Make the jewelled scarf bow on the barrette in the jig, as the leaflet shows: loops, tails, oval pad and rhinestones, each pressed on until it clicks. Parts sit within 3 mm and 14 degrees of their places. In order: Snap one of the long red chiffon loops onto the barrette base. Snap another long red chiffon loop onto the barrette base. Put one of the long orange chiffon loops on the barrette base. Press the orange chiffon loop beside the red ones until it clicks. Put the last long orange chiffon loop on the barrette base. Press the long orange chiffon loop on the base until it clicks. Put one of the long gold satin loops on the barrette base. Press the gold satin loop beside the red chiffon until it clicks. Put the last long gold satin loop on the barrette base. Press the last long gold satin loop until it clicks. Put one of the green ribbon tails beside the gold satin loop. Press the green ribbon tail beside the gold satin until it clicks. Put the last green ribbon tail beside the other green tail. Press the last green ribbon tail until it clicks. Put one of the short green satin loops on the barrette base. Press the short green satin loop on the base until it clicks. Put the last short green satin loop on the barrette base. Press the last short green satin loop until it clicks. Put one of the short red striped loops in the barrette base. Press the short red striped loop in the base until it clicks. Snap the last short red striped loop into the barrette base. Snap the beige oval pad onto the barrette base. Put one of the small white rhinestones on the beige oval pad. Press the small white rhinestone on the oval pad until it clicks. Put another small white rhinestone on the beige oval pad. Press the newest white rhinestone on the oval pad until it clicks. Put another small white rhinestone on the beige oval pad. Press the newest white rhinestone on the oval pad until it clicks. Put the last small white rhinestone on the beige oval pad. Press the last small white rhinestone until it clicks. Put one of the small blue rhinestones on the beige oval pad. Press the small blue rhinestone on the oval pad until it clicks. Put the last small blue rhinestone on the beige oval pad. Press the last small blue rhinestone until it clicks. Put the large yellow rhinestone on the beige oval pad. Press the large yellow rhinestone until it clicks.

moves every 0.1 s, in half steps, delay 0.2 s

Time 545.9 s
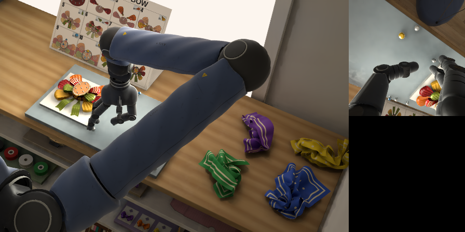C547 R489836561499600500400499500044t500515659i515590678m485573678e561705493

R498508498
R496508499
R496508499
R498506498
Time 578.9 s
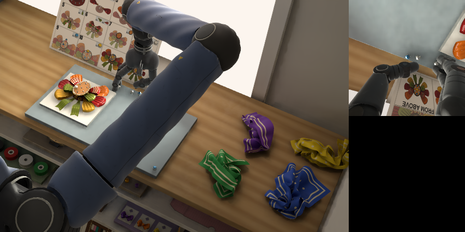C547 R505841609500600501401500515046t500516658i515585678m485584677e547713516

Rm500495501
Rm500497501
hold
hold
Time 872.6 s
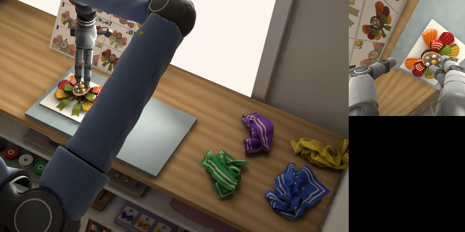C547 R457825618495600501501502400099t500462675i515594676m485573678e522703530

R505500495
hold
hold
hold
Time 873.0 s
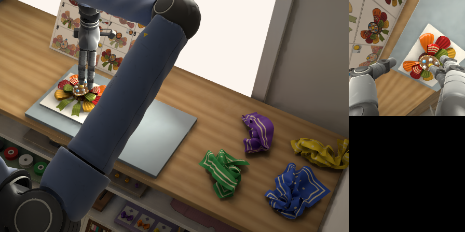C547 R459826617495600501501501400099t500462675i515594676m485573678e523703529

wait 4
R496500499
R494502499
R494504499
R496504499
hold
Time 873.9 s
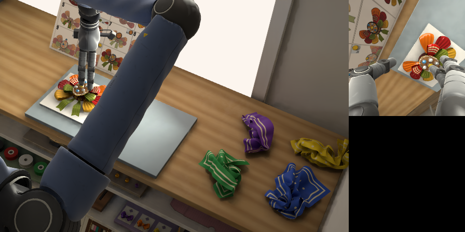C547 R459827617495600501501501400099t500462675i515594676m485573678e523704530

R498502498
R498504498
R498504498
R496502501
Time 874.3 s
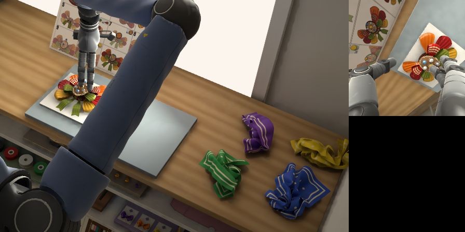C547 R459828617495600501501501400099t500462675i515594676m485573678e523704530

R496504501m500498500
Rm500497500
R498504498m500495501
Rm500497501
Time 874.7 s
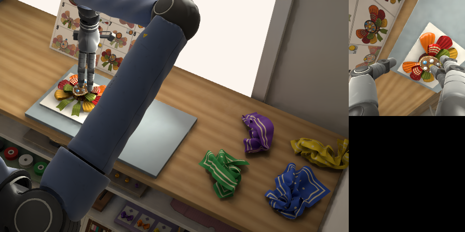C547 R458828617495600500501501400100t500462675i515594676m485574677e523705531

R498502498
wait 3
Rm500498500
hold
hold
Rm500498501
R498504498
hold
R498506498m500498501
hold
R496508499
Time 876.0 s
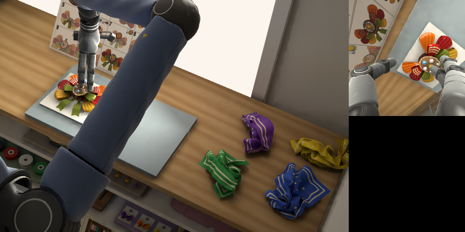C547 R459829617495600500501500400100t500462675i515594676m485574677e523705531

hold
Rm500499500
hold
hold
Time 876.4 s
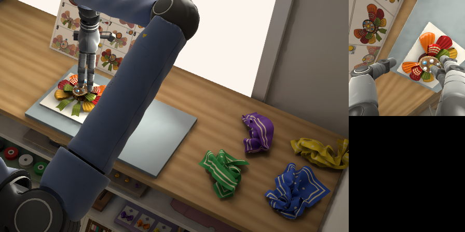C547 R458829617494600499501499400100t500462675i515594676m485575676e523706531

hold
R498502498t500472502i500480503m500488502
R498498498t500468502i500479502m500495503
R498494498t500468501m500496503e501494496
R498490500t500484499i500495499
R496484501
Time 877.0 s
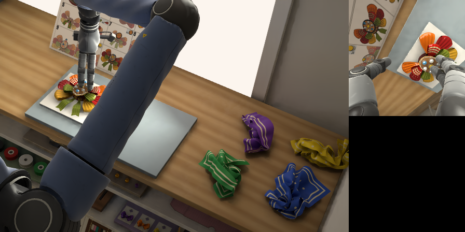C547 R458829617495600500501500400116t500436678i515575679m485574677e522705531

R496478499
R497474497m500501500
R499472494m500502499
R500470492
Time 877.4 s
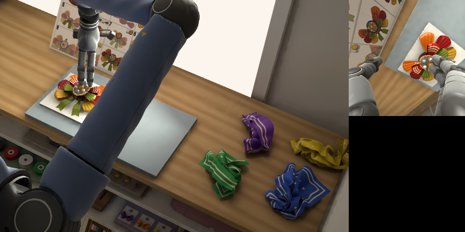C547 R458825617495600501501501400124t500425677i515573678m485571679e522702529

R500470490500500498500
R499466486
R498466482
R501464477
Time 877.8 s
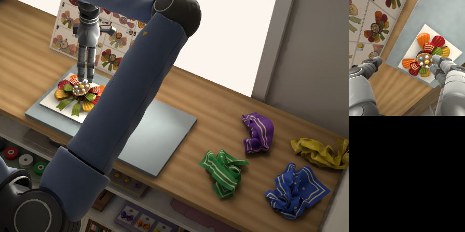C547 R459819615495600501501501400125t500425677i515573678m485573678e523698526

R503464475500500498500
R502464471
R501466469497500497500
R501466469e500474482
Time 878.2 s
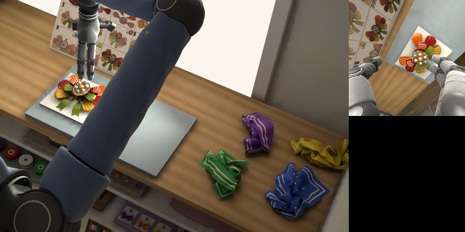C547 R460812610496600502501502400125t500425677i515573678m485573678e525694521

R497466470
R499468469498500498500
R504470470
R505470474500500498500
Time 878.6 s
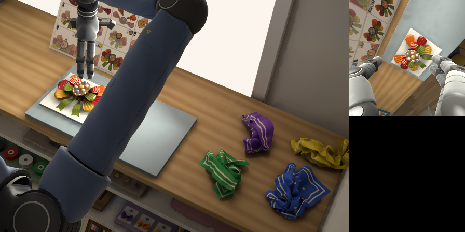C547 R460805604498600501501501400125t500425677i515573678m485573678e526688516

R503472479500500498500
R500476480
R500478484498500498500
R501482485
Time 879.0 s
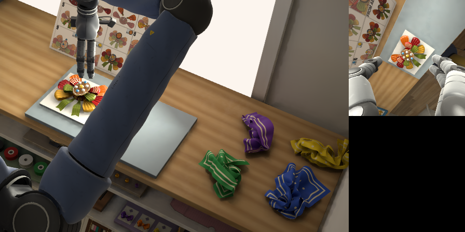C547 R462799598499600500501501400125t500425677i515573678m485573678e527684511

R500484490500500498500
R498486492
R499490494
hold
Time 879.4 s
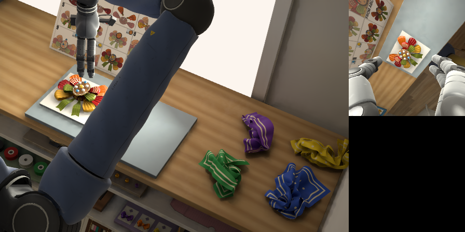C547 R462796596499600500501500400125t500425677i515573678m485573678e527682509

R498496498
hold
hold
hold
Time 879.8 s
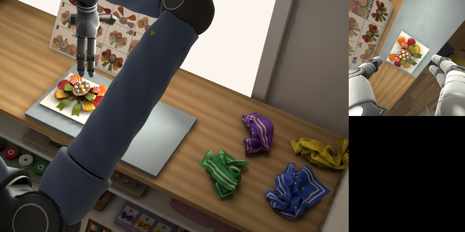C547 R462795595500600500501500400125t500425677i515573678m485573678e527682509

hold
hold
hold
hold
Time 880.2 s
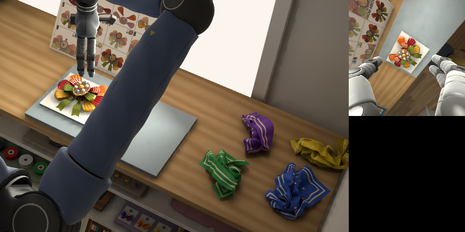C547 R462795595500600500501500400125t500425677i515573678m485573678e527682509

hold
hold
hold
hold
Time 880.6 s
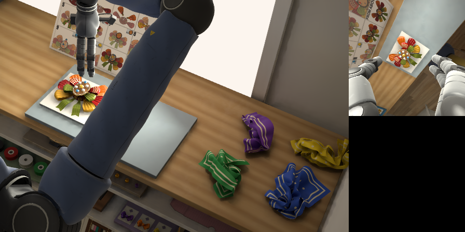C547 R462795595500600500501500400125t500425677i515573678m485573678e527682509

done
